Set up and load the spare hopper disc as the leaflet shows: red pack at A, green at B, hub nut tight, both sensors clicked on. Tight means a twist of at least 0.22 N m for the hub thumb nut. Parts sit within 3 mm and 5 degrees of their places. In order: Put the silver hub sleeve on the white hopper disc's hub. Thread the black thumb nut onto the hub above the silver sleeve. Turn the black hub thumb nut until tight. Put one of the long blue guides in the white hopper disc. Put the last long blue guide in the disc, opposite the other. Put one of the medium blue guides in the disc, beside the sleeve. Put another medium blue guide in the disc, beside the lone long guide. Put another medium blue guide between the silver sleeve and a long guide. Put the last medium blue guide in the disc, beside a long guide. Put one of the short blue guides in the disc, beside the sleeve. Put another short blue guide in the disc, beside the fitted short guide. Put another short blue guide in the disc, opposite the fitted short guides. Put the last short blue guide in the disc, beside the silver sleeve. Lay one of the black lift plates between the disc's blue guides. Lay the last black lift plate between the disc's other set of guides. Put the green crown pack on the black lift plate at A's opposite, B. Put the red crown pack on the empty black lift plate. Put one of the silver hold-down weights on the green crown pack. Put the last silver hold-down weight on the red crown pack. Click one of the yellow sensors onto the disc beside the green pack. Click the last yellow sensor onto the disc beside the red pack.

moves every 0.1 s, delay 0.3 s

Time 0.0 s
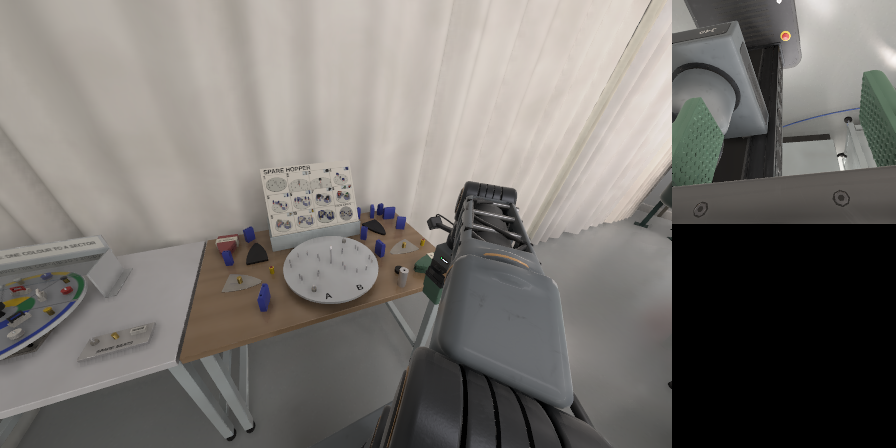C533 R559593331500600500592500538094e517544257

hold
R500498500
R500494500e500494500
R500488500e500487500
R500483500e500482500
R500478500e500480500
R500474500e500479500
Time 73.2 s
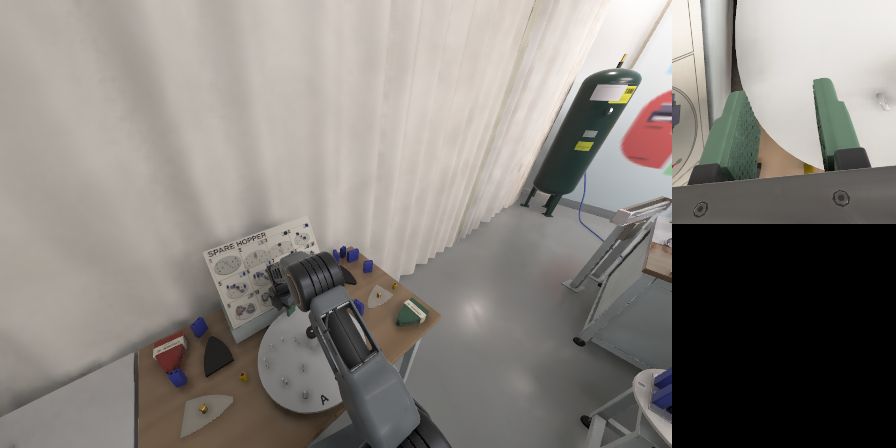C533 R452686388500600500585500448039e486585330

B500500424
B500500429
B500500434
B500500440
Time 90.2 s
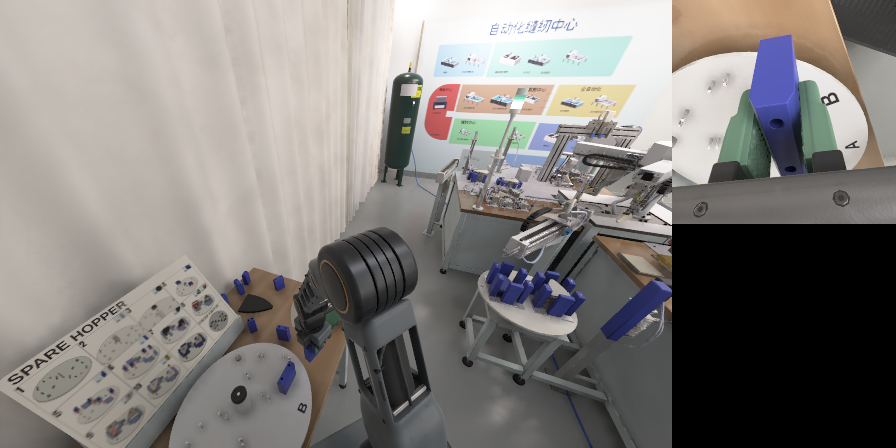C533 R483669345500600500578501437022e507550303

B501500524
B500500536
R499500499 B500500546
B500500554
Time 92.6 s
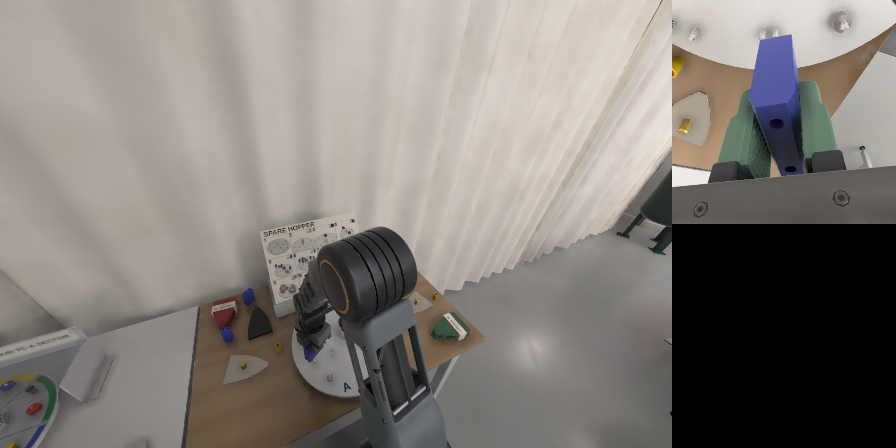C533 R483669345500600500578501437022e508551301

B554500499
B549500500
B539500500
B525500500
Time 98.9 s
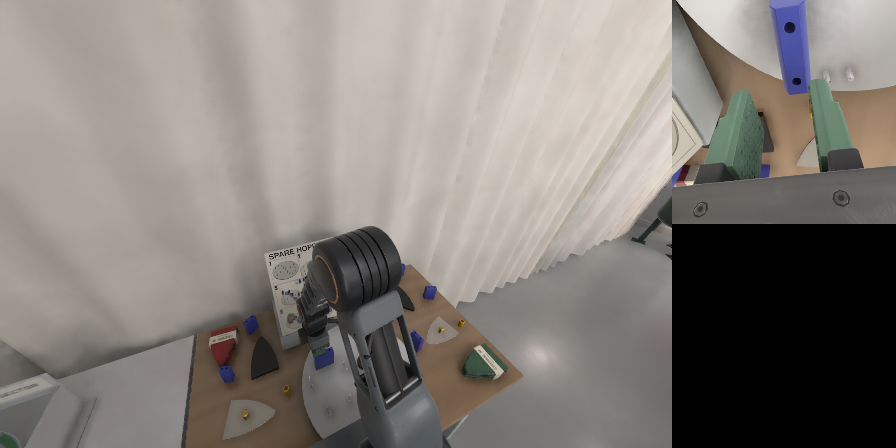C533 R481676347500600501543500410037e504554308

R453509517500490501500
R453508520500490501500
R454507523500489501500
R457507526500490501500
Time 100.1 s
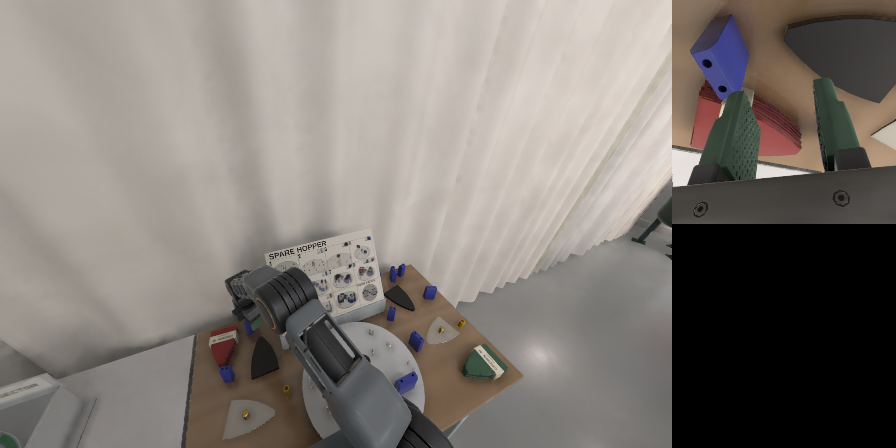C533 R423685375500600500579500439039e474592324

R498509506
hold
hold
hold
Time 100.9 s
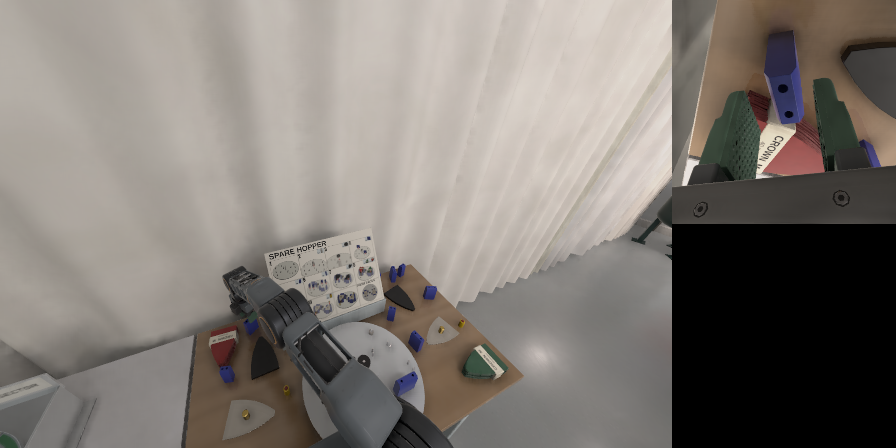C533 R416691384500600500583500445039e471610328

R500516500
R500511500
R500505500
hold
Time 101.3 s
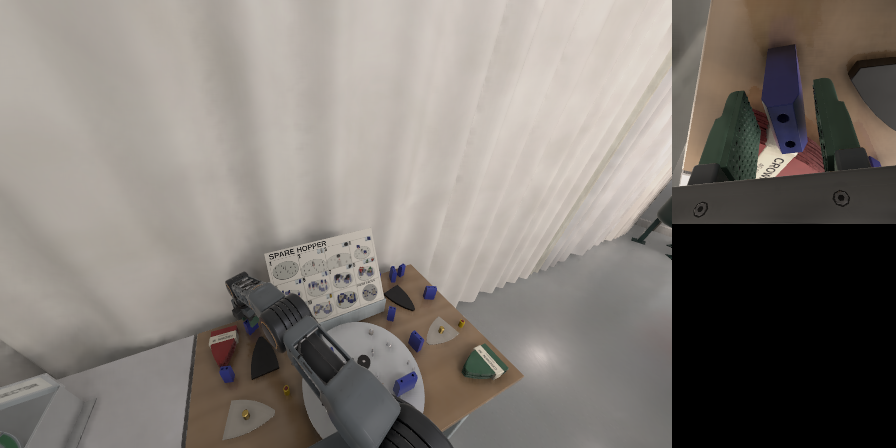C533 R416699385500600500583500445039e471617328

hold
R501500500500500500473
hold
R500500500
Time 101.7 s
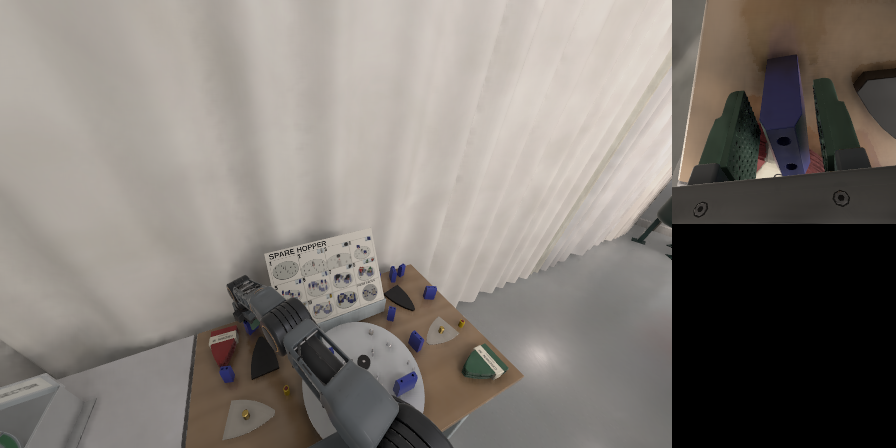C533 R416702385499600500583501445039e471619328

hold
hold
hold
hold
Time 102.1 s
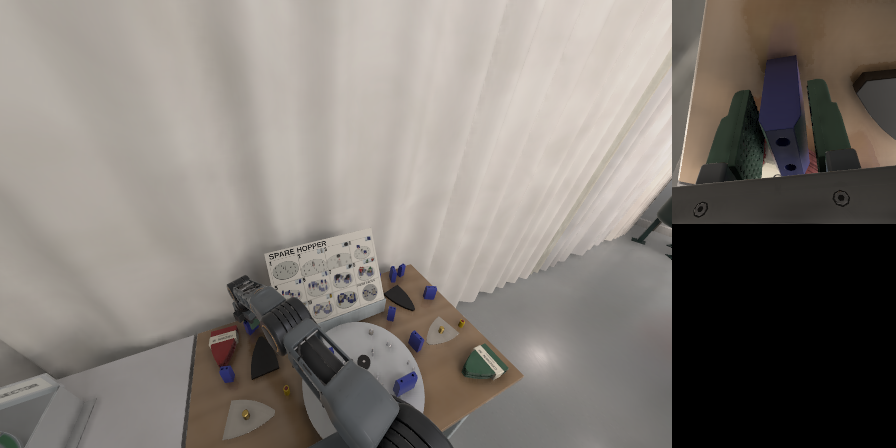C533 R417702385499600500583501445028e471619328

hold
R500498500
R501490500
R501479500
R501466498
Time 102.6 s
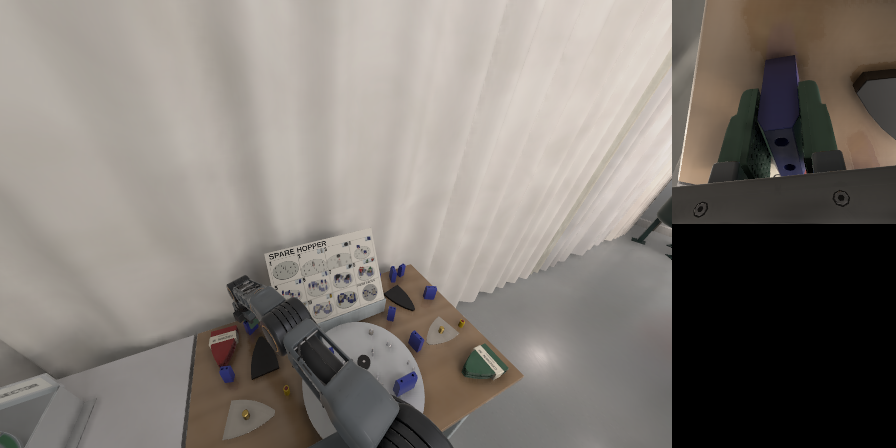C533 R417702385499600500583501445022e471619328

R502458493500498500500
R505459480500494499500
R511466467500489499500
R521475461499487500500
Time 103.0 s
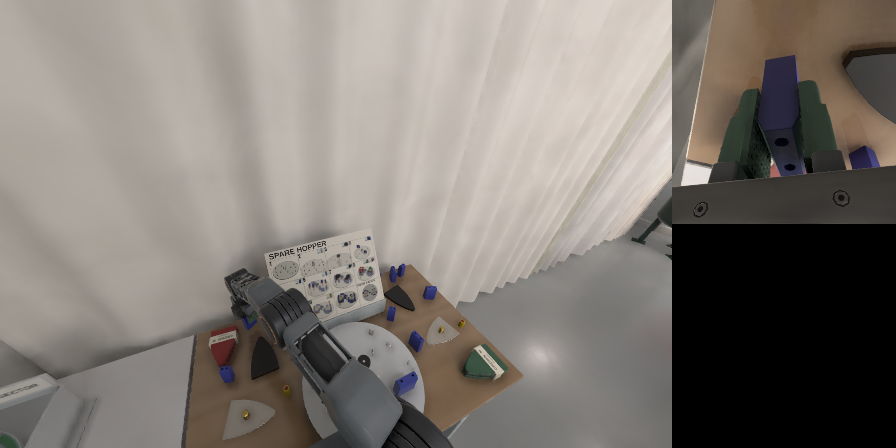C533 R417691384499600501584501445022e472610328

R529483462499487500500
R536489468499487499500
R541492473500486499500
R545492478500487500500
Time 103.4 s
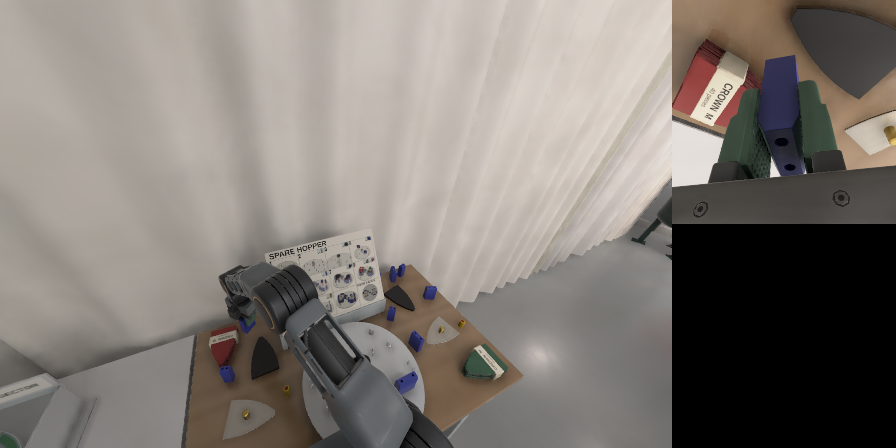C533 R424677370499600500591501459022e475586321

R547492482499487500500
R549493486499487499500
R551493489500487499500
R551493491500487499500
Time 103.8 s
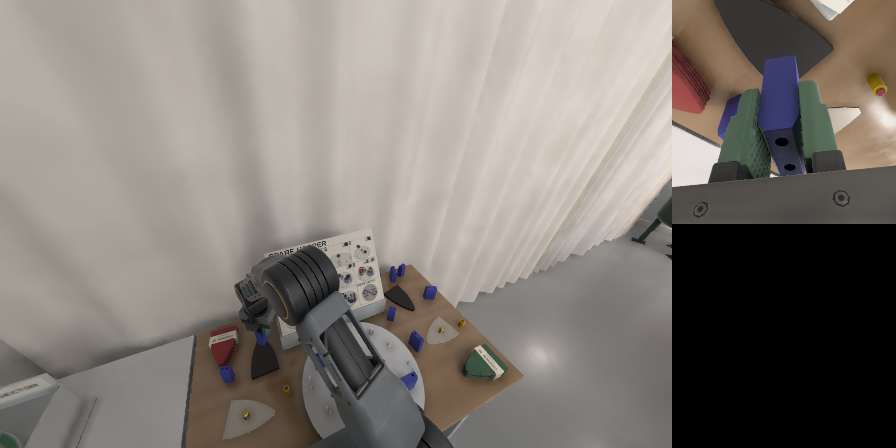C533 R442673358499600501598501479022e485568313

R550493493500486499500
R549493494500486500500
R550493494500487500500
R551495492500487499500
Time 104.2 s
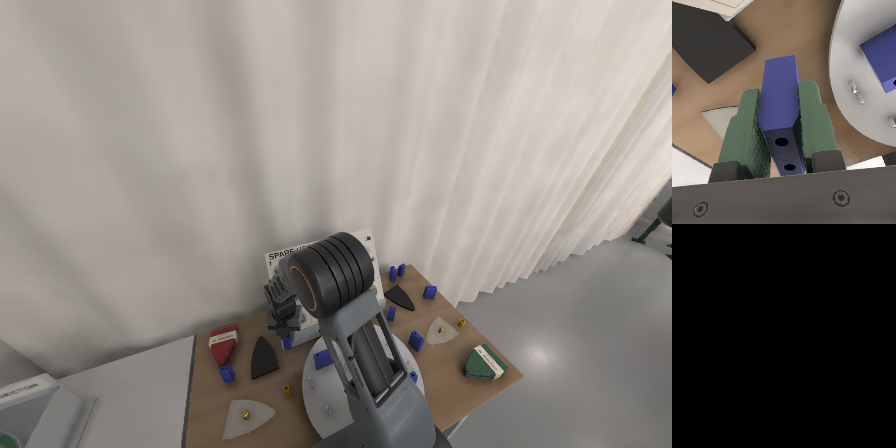C533 R464670353499600500600501499022e497558309

R551497491500487499500
R550500490500487499500
R547505489500487499500
R537517489500489499500
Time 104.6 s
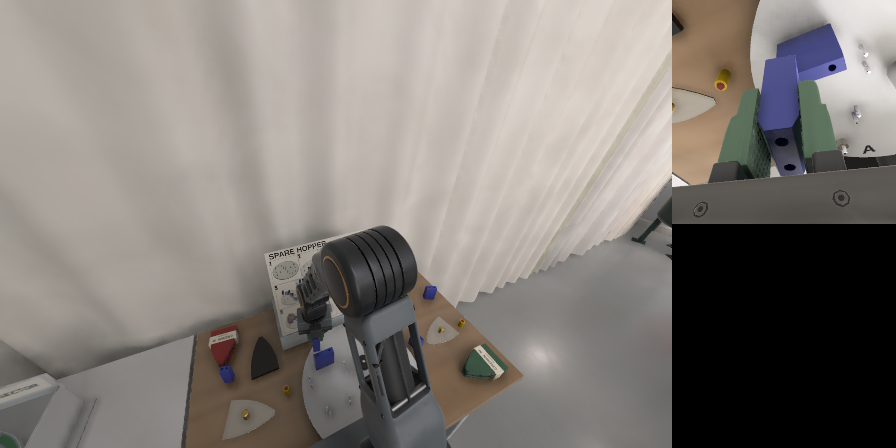C533 R486667350499600500598501520022e509551303

R525527491500493499500
R513530496499496499500
R505527499
R501521500500500500500
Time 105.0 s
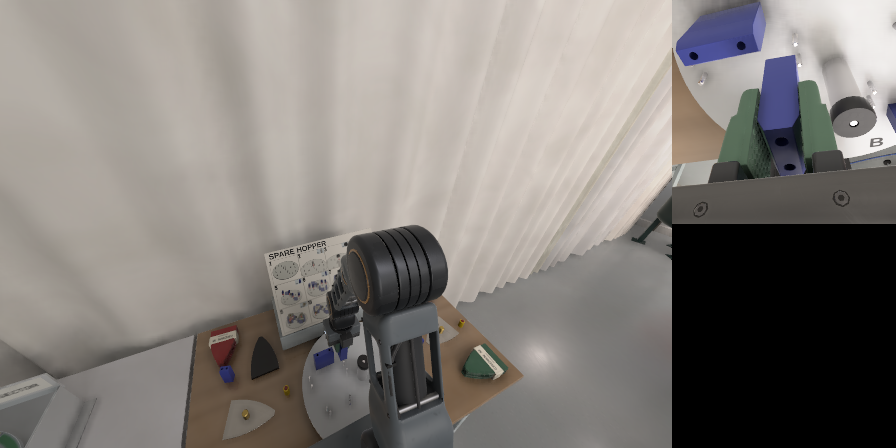C533 R504672345499600501593500536022e516549302

R499514500
R499507499
hold
hold
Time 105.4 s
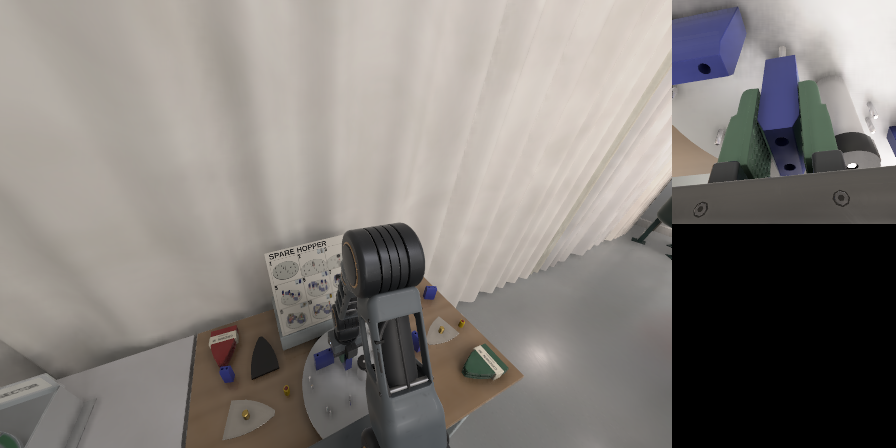C533 R506683344500600500592500538022e515554312

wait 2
R501501500501500500500
R501503499
R501504500
R500504500
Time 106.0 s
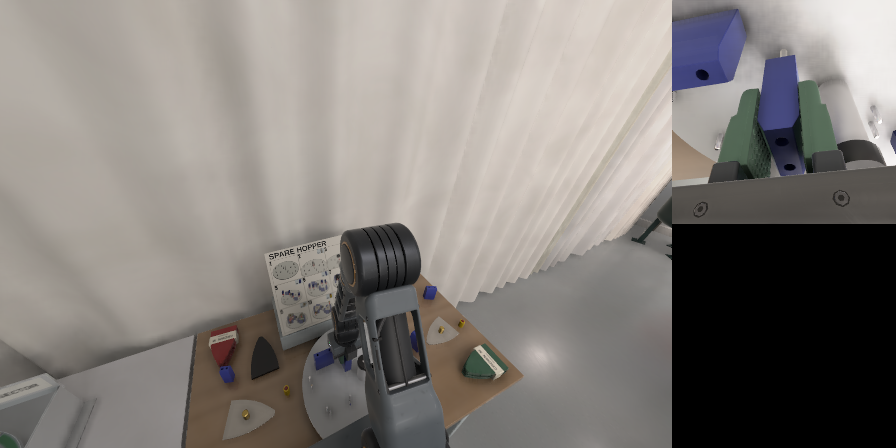C533 R506684344500600500592500538022e514556314

R500505500
R500505500
R500505500
R500505500
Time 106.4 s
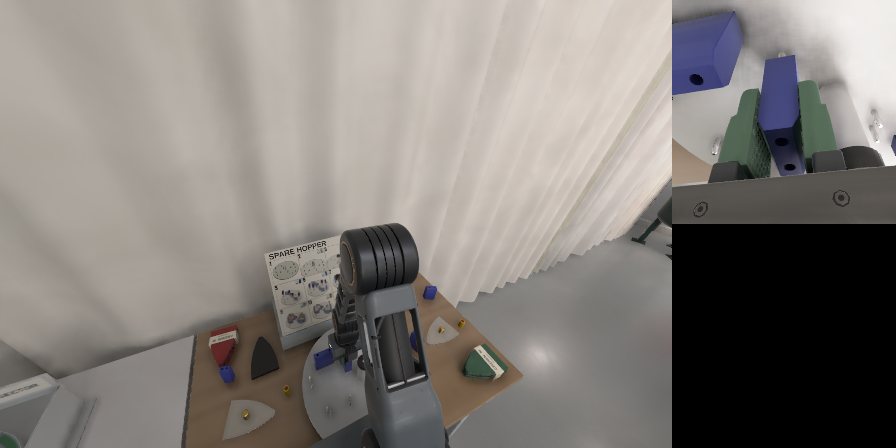C533 R506686344500600501592500538022e514556315

R500505500
R500505500
R500505500
R500505500
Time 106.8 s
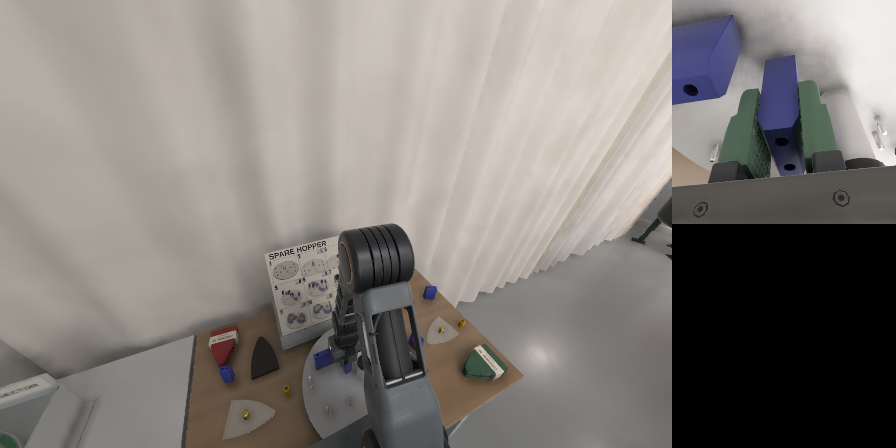C533 R506689344500600501592500538022e513558317

R500505500
R500504500
R500505500
R500506500
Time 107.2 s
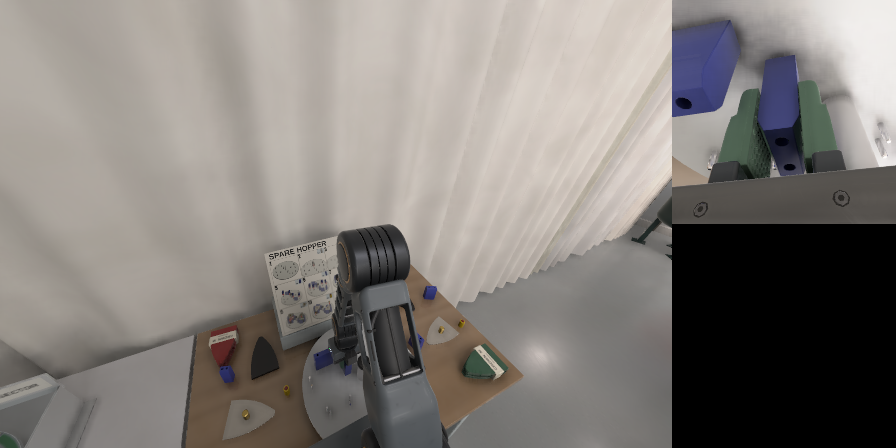C533 R506691344500600501592500538022e513560319

R500500500
hold
hold
hold
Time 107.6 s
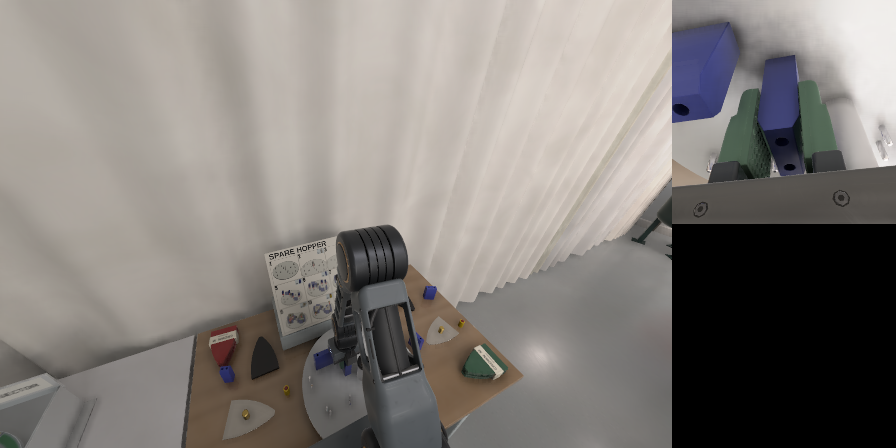C533 R506692344500600500592500538022e512561320

hold
hold
R500500500500500500515
R500500500500500500512
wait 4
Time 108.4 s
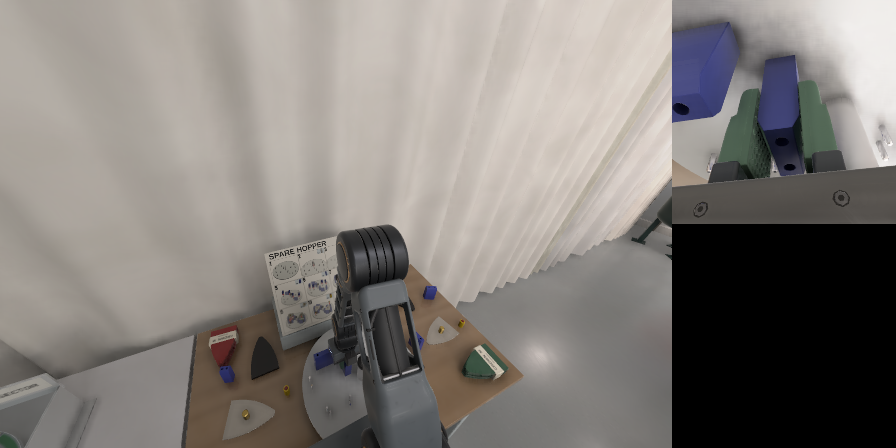C533 R506692344500600500592500538022e513560320

R500496500
R501486501
R503474502
R507463503
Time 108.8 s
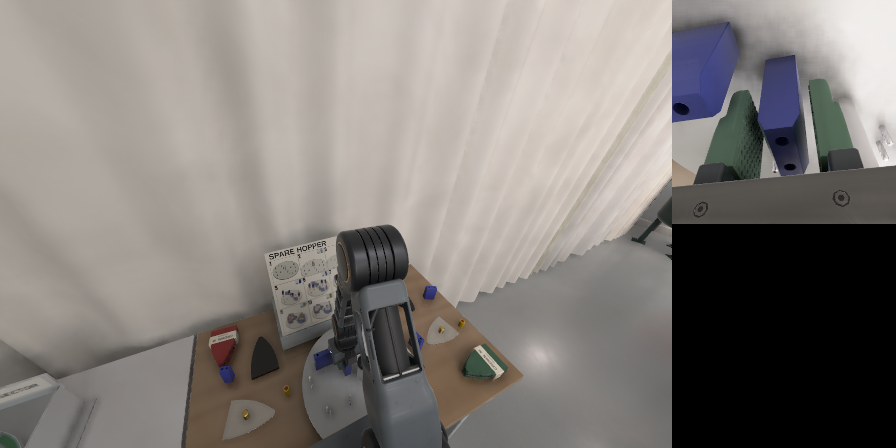C533 R506692344500600501592500538034e513560320

R516464508501501501505
R532478517503503502500
R543493526504505502500
R545501534505505501500
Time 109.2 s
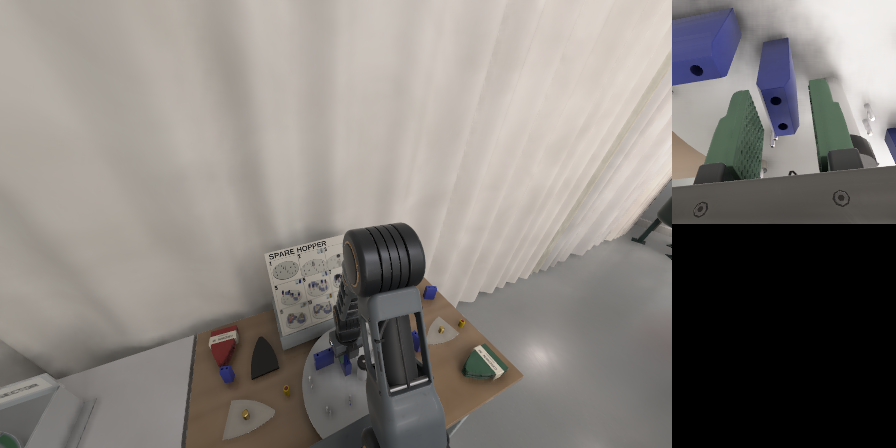C533 R508681345500600501592500538034e516553310

R541505536506505501500
R538507538506505501500
R536508540506506501500
R533508542506506501500
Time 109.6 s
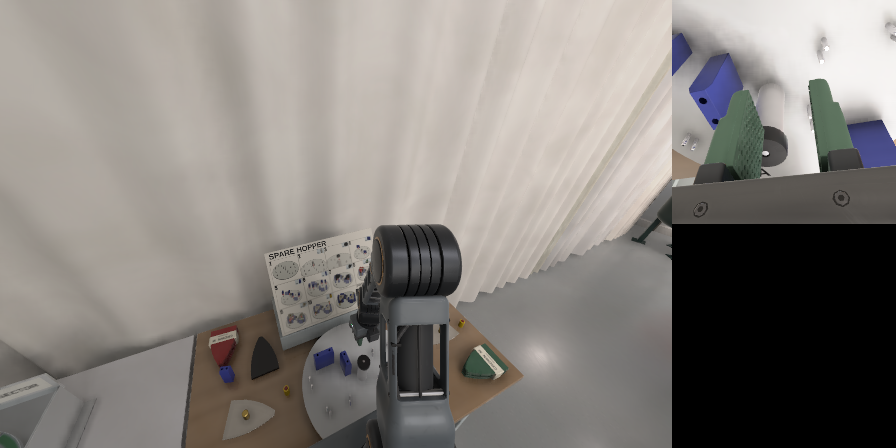C533 R524675355497600507594501533034e526552309

R530507545506505501500
R529505547506505501500
R528503548506505501500
R526503549506505501500
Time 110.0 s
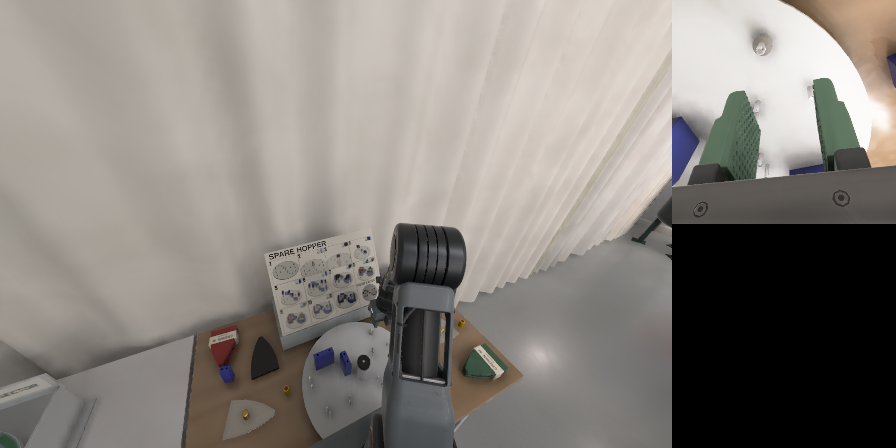C533 R540678372495599516597501525039e534558318

R525503550506505500500
R525503550506506500500
R525504551506506501500
R525505550506505501500
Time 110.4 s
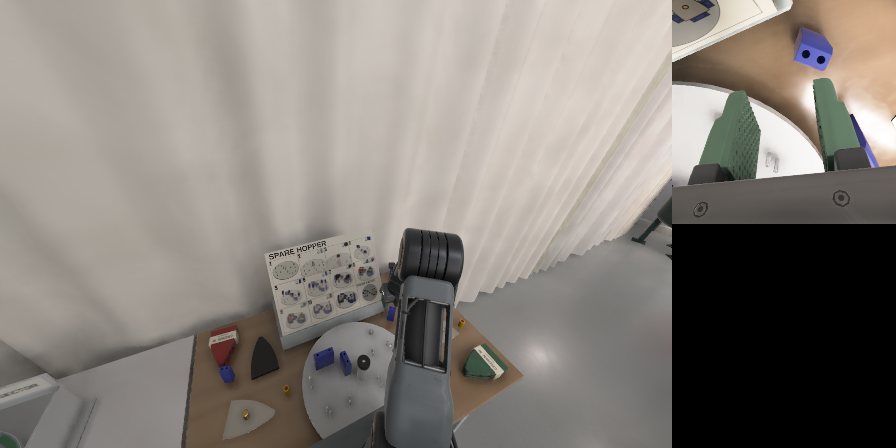C533 R552680393495597524598501518039e540567327

R525506548506505500500
R524507544506505500500
R523509539506505500500
R520511532505504500500
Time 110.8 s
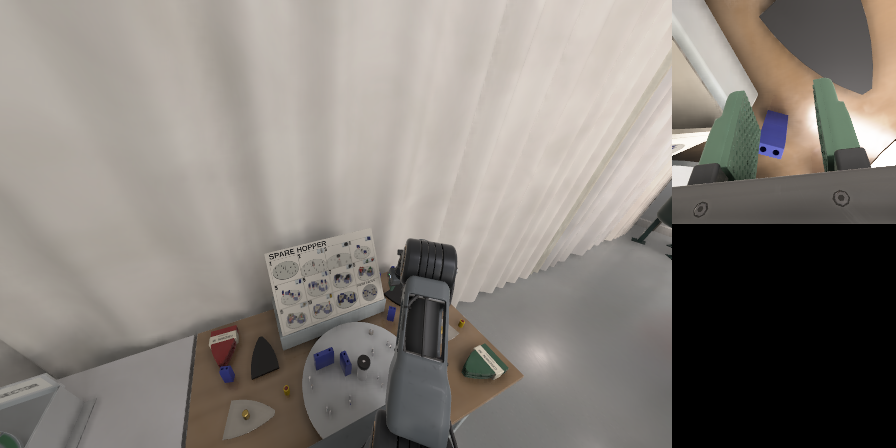C533 R564681415496595532600501509039e546581336

R515512524
R509512514502501499500
R505510506
R502505502
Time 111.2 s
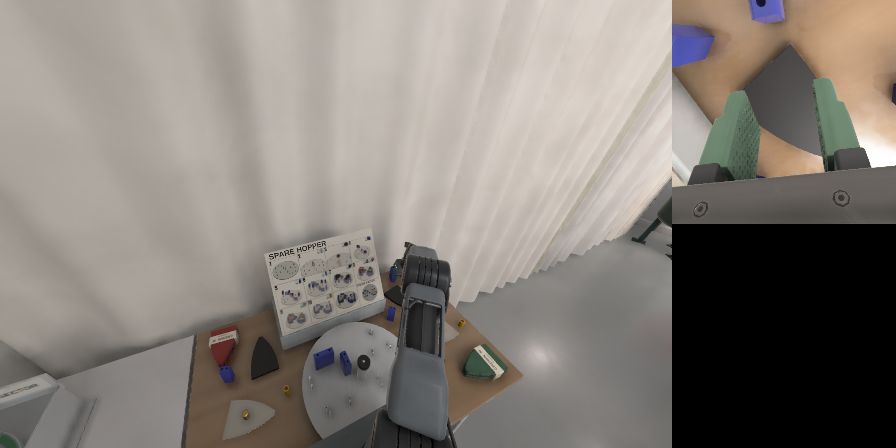C533 R574684432498592539600501503039e550597342

R500502500
hold
hold
B503500500
